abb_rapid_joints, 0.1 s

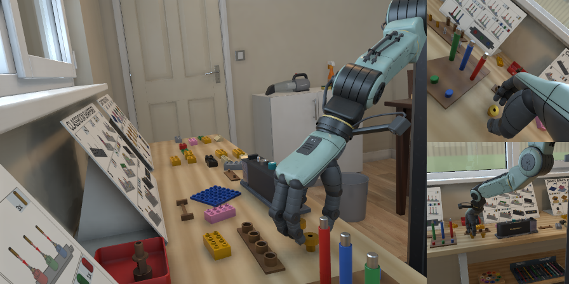R joints -18 6 68 -21 -42 36, 584 131 43, -1 0 -100, 99 -10 -1, 44, tips 20 25 148, 30 88 150, 8 87 150, -14 48 80. Torso joints 808. Base. Camera 955 542 325, -42 -88 -21, -89 45 -9
MoveAbsJ [-18.0,6.4,67.7,-21.2,-41.8,35.6], vmax, fine, tool0;
g_MoveTo 43.6;
Set_thumb [19.7,24.9,148.3];
Set_index [30.5,87.7,149.9];
Set_middle [8.0,87.4,149.5];
Set_ring [-13.5,48.3,79.8];
Set_torso [807.7];
Set_base [0.0,0.0,0.0];

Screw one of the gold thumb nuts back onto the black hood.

MoveAbsJ [-18.0,7.1,65.2,-22.0,-39.9,36.7], vmax, fine, tool0;
g_MoveTo 44.0;
Set_thumb [19.8,24.5,148.3];
Set_index [30.6,87.7,149.5];
Set_middle [8.5,87.6,149.6];
Set_ring [-13.5,48.3,80.1];
